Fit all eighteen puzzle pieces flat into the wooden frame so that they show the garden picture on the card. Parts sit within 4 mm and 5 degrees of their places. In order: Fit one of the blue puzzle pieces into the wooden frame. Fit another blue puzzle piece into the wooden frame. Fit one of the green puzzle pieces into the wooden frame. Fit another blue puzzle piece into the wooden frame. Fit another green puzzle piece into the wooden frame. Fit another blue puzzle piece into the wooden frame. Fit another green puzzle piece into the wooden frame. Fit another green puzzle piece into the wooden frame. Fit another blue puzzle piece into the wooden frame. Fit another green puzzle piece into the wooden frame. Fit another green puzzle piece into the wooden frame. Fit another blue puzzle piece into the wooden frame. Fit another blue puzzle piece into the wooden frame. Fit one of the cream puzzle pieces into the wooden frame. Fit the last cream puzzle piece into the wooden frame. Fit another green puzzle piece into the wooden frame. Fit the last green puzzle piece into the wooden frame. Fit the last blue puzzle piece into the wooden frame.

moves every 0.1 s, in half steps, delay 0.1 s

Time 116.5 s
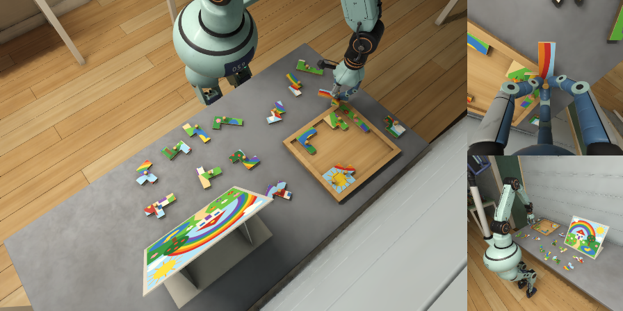C565 R588709407501600500579499562007t500489646i512507646m491505646e542578434

R514500457500538500500
R512500456500536500500
R512500453498538499500
R513500452498538499500
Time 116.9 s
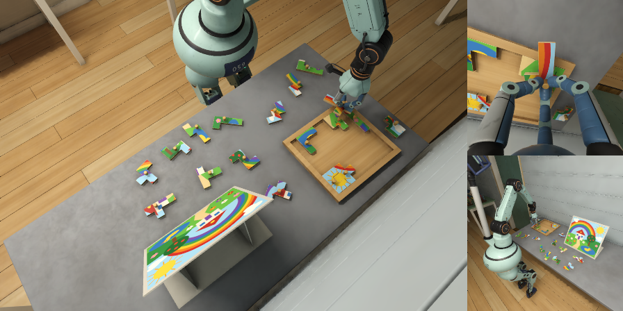C565 R591709397501600500593499536007t500489646i512507646m491505646e543581429

R516500451500536500500
R517500450500536500500
R517500450497538500500
R517498450497538500500
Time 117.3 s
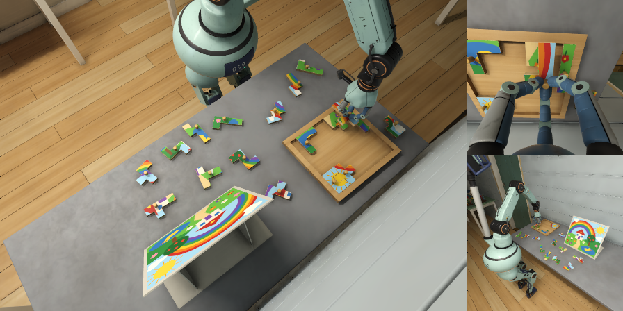C565 R595709386500600499600500508007t500489646i512507646m491505646e545586424

R517500453500538500500
R517500450500538500500
R516500451498538499500
R515500456498536499500
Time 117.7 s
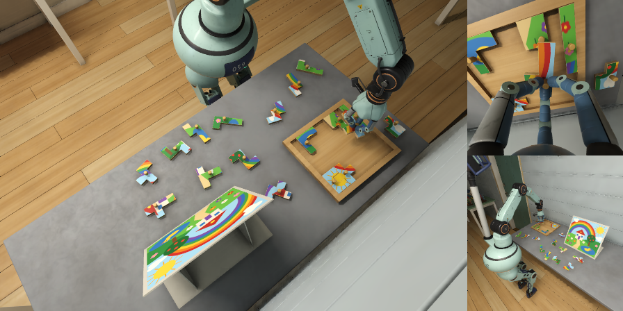C565 R599709375500600499598500479007t500489646i512507646m491505646e547592420

R514500457500536500500
R512500456500538500500
R512500456498538499500
R512500459498538499500
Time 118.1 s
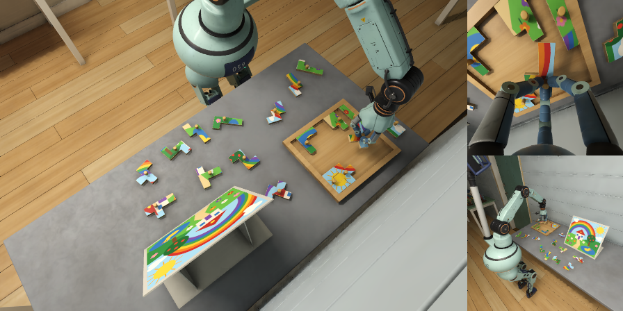C565 R601709366500600499588500453007t500489646i512507646m491505646e548598415

R511500460500538500500
R512500463500538500500
R512500466498536499500
R509500469498536499500
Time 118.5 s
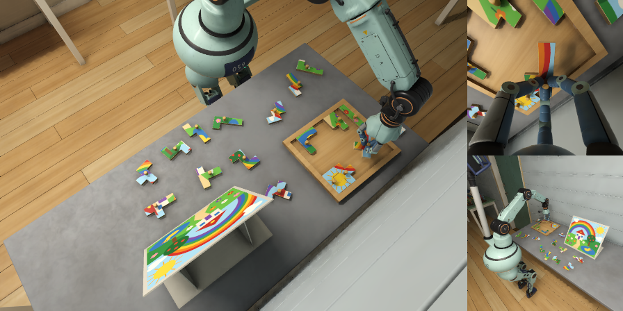C565 R604709358500600499571500430007t500489646i512507646m491505646e550605412

R510500472498538499500
R509502476500538500500
R506502479500538500500
R505502481500538500500
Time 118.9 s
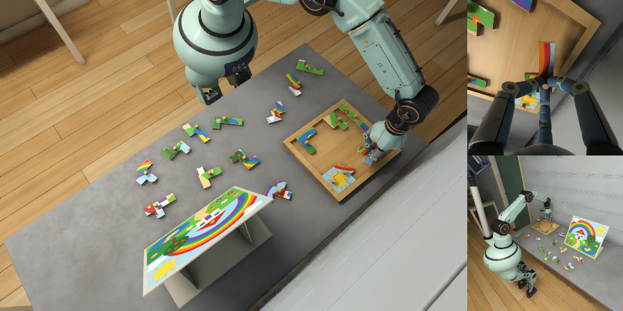C565 R606709352500600499547499412007t500489646i512507646m491505646e551610409

R504500485498536499500
R504504488498534499500
R505510491501532498500
R502520494501526498500
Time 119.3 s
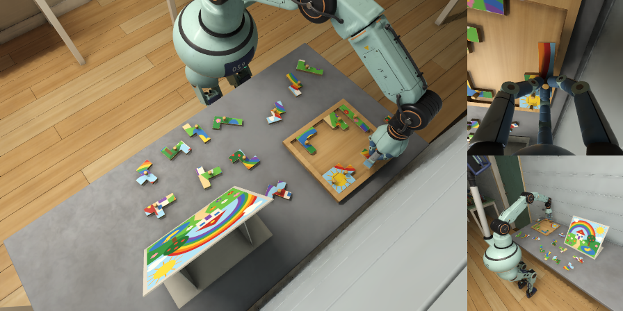C565 R607710349500600499523499403007t500489646i512507646m491505646e551614407

R500524497500516500500
R500526500
R500526500500502500500
R500524500
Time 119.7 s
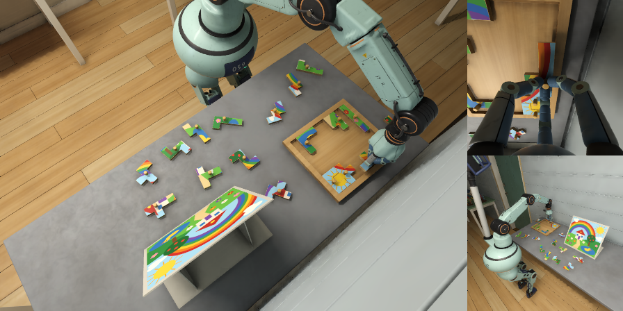C565 R607716349500600500515500401007t500489646i512507646m491505646e552618406

R500518500
hold
R500504500t501506497i493497497m506497497
hold
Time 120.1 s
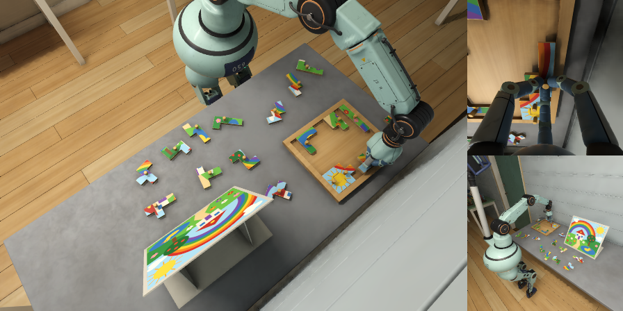C565 R607719349500600500515500401007t500489646i512507646m491505646e552619406

R500500500
hold
R500502500499502502500
R500504500499504502500
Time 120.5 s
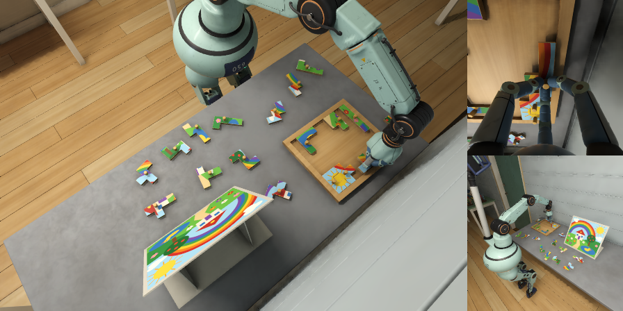C565 R607719349500600499514499401007t500489646i512507646m491505646e552620406

R502506501
R503508500
R501510498
R501508498
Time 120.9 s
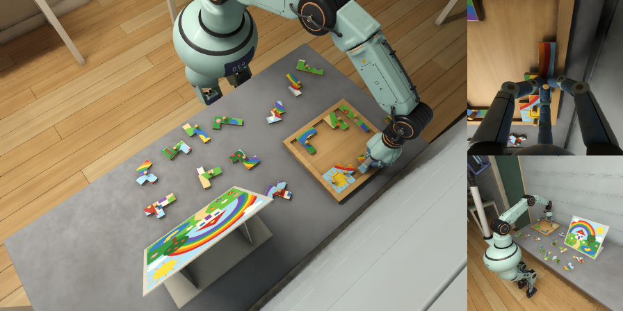C565 R607721349499600499513499401007t500489646i512507646m491505646e553621406

hold
R500502500
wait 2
R500500500502500501500
R497500498
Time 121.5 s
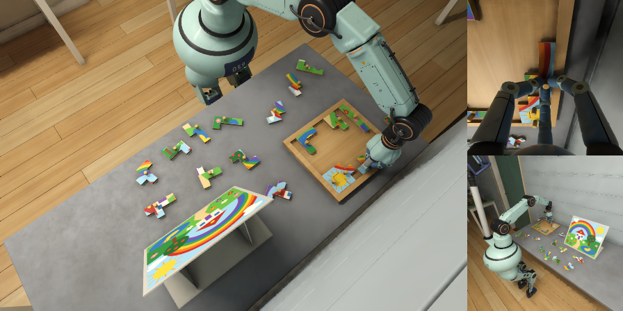C565 R607721349499600499513499401007t500489646i512507646m491505646e553622406

R494502495
R492500494
R491500493
R491500493
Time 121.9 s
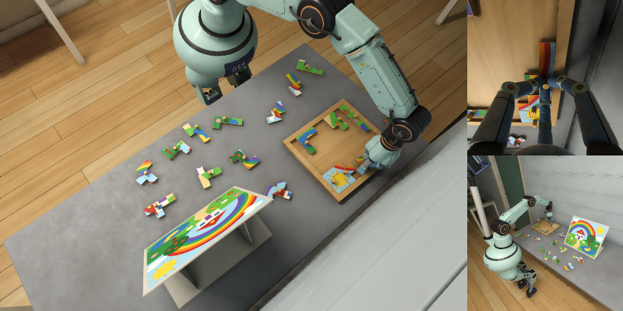C565 R606721348499600500513500401007t500489646i512507646m491505646e552622405

R491502493
R491500493t501505498i492497496m506497497
R491500493
R491500493
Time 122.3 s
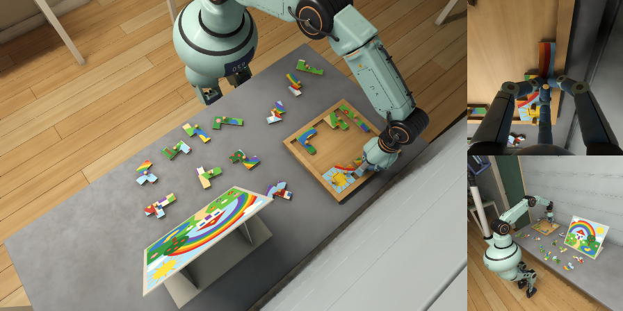C565 R604721346499600500513500401007t500489646i511507646m491506647e551622404

R492502494
R492502494
R494502495
R495500496
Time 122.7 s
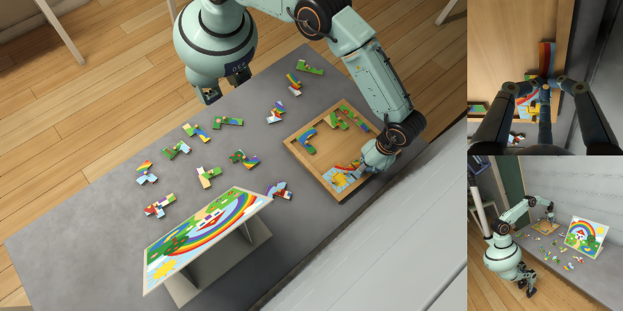C565 R602722345499600500513500401007t500489646i511507646m491506647e550622403

hold
hold
hold
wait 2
R497500500500502500500
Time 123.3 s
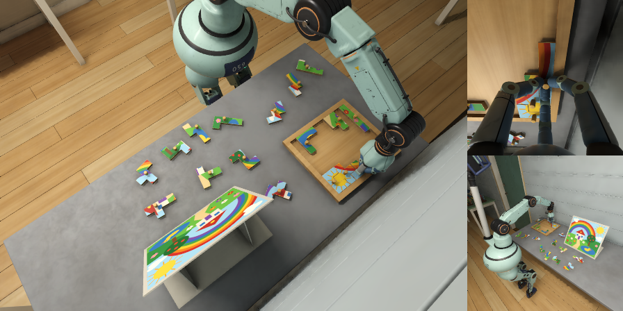C565 R602722344499600500513500401007t500489646i511507646m491506647e550622403

R497502500
R499502502
hold
hold
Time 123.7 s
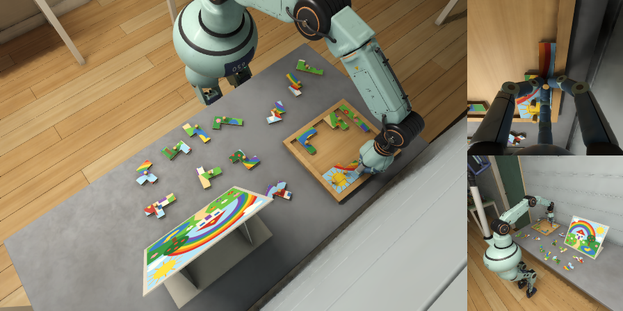C565 R601722345499600500512500401007t500489646i511507646m490506647e550622403

hold
R500500500500498500500
hold
R500500500500496500500
hold
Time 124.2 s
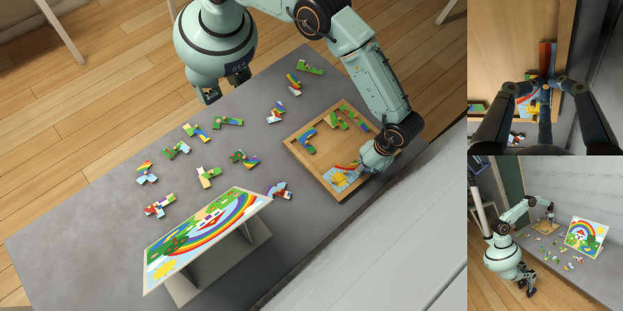C565 R601722345499600500514500401007t500489646i511507646m490506647e550622403

hold
Rt501504498i494497497m505498497
Rt500501499i498499499m502499499
Rt500499500i501500500m499500500
Rt500497500i503502500m498501500
Rt500495500i504503500m496503500
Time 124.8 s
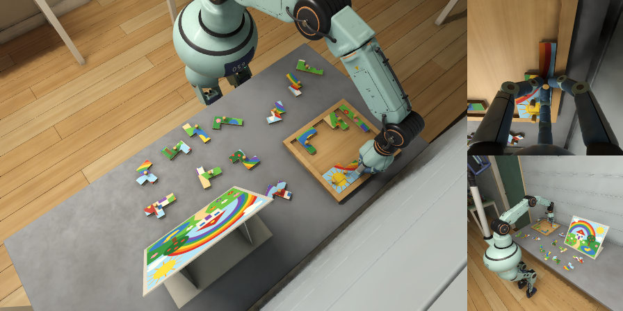C565 R601722345499600500515500401010t500488646i512508646m489506647e550622403

Rt500491500i507504500m492505500
Rt500493500i504502500m493504500
Rm496502500
hold
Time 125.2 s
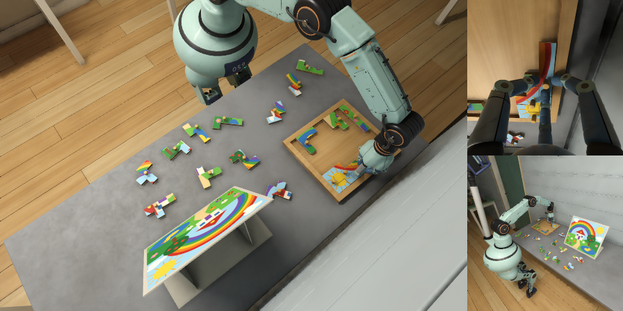C565 R601722345499600500515500401025t500479646i518511646m482510647e550622403

hold
R501494498
R501488498
R500476500
R499466502
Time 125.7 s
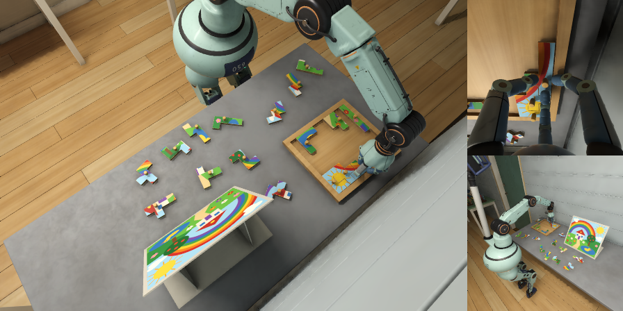C565 R601720344499600500515500401026t500479646i518511646m482510647e550620404

R497458513
R492458529502502501500
R486468553502506501500
R478486575500508500500
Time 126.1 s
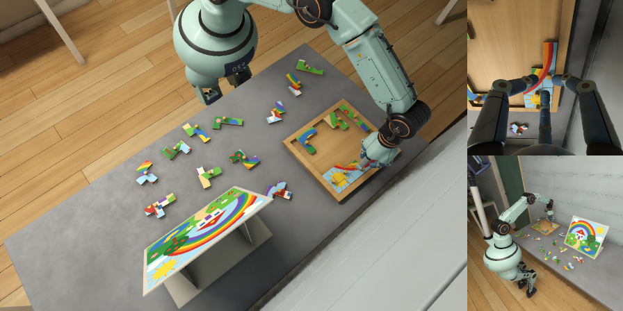C565 R600712349499600500513500401026t500479646i518511646m482510647e548609408

R474496587500508500500
R473500588500510500500
R472502590502510501500
R472502590502510501500
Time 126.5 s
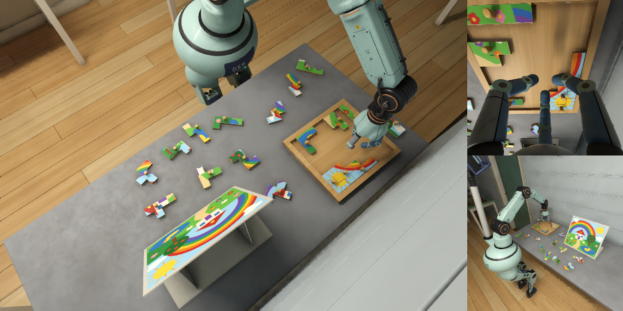C565 R594711368499600499506499400026t500479646i518511646m482510647e545593417

R473500588500510500500
R472500593502510501500
R472500593502510501500
R471500594502512501500
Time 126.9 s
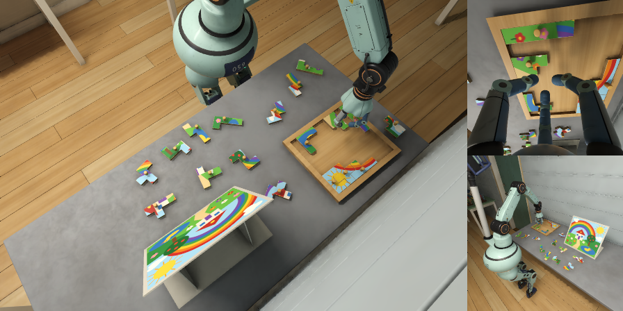C565 R588711388499600499499499400026t500479646i518511646m482510647e543583426

R471498594501512498500
R472498593501510498500
R472500593502510501500
R474502590502510501500
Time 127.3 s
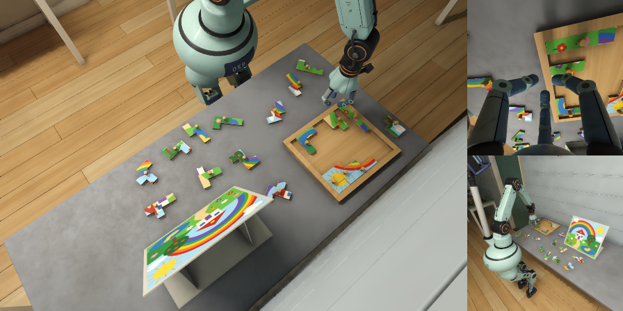C565 R582711409499600499491499400026t500479646i518511646m482510647e540575435

R475502592502510501500
R473500594501510498500
R472498593501510498500
R472496590502510501500
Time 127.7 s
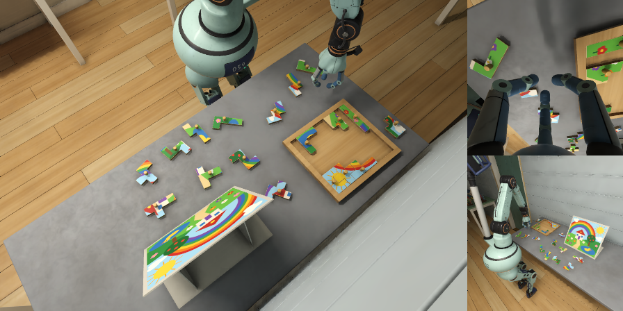C565 R576711429500600499483499402026t500479646i518511646m482510647e538570443

R474498587502510501500
R475500582503512500500
R481508569503510500500
R486516556500508500500
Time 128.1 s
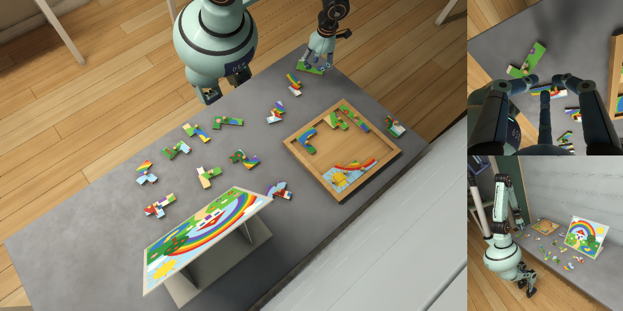C565 R570711447500600500475500403026t500479646i518511646m482510647e538568451

R493526535500506500500
R498530516
R498526503
R500516500
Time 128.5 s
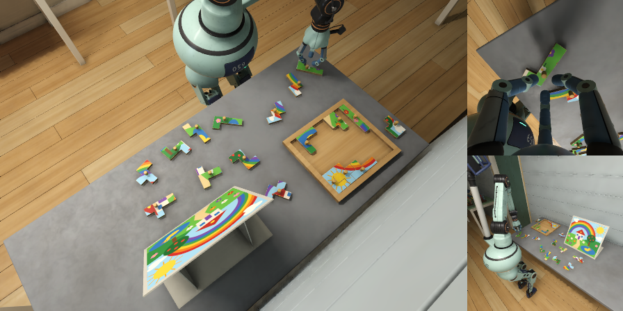C565 R569716454499600500472499404026t500479646i518511646m482510647e543571452

R500506500
hold
hold
hold
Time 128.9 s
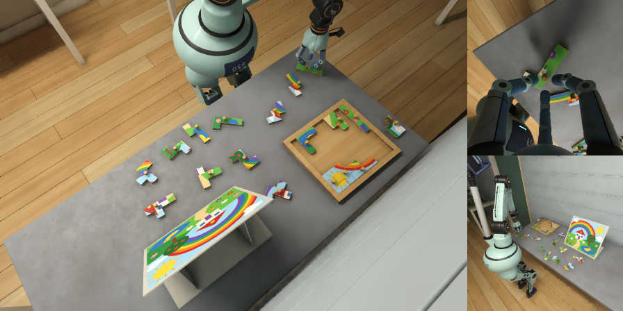C565 R569718454500600500472500404026t500479646i518511646m482510647e544572452

R498510499
R496518499
R497524500
R500524500
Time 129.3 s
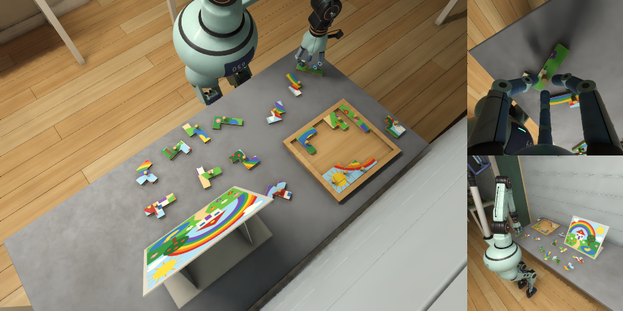C565 R568721454499600500472500404026t500479646i518511646m482510647e547574451

R500520500
R499514502
hold
hold
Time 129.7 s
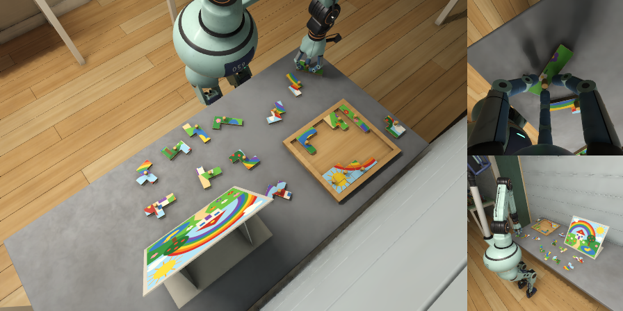C565 R568724454499600500472500404026t500479646i518511646m482510647e550577450

R500500500
hold
hold
Rt500504500i497497500m504497500
hold
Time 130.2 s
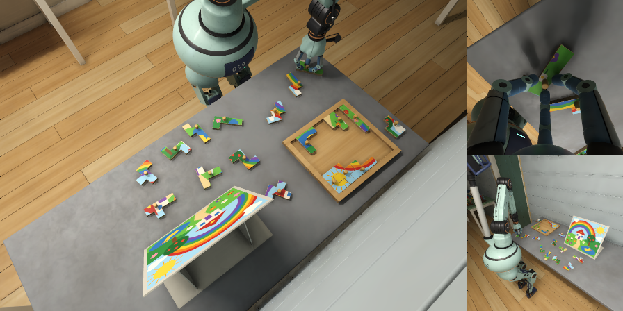C565 R568724454500600500472500404025t500479646i518511646m482510647e550577450

Rt500504500m505497500
Rt500504500i496498500m505498499
Rt500504501m505498500
Rt500504500i496498500m504498500
